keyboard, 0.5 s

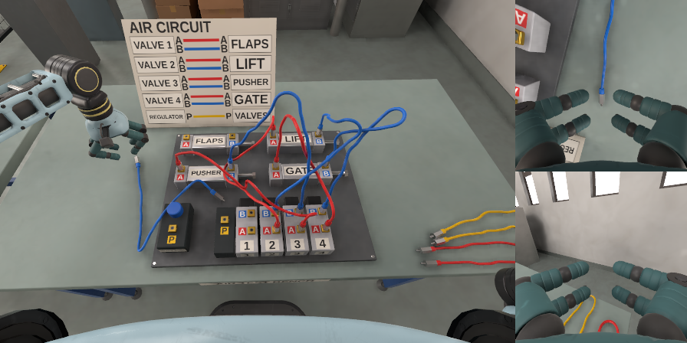R 620 411 156, 87 0 48, 48 -1 -87, 26, tips 18 -21 109, 19 21 109, -19 21 109, -19 -21 109. L -341 507 383, 3 100 -8, -92 0 -39, 26, tips 19 21 109, 19 -22 109, -19 -21 109, -19 21 109. Base. Head 0 57. Camera 1410, 0 84 54, 100 0 0

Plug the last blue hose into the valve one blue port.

R> x1 L> d2 f57 s5
